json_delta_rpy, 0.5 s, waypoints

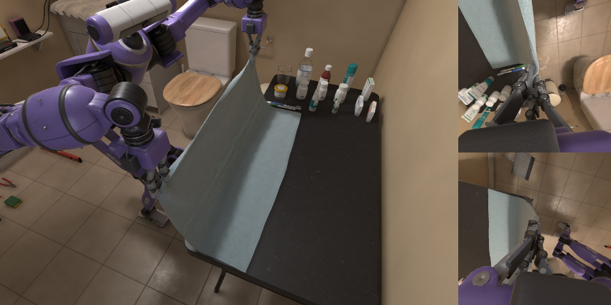R 485 -427 289, 6 0 -100, -100 0 -6, 0. L 485 363 289, 5 0 -100, -100 0 -5, 0. Camera 811 -735 833, -26 64 -72, 93 38 0

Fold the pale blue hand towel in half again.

{"right": {"position": {"x": -3.6, "y": -2.6, "z": 7.2}, "rotation": {"roll": -0.1, "pitch": 0.2, "yaw": 0.0}, "grip": 0.01}, "left": {"position": {"x": -3.6, "y": 1.1, "z": 7.2}, "grip": 0.02}}
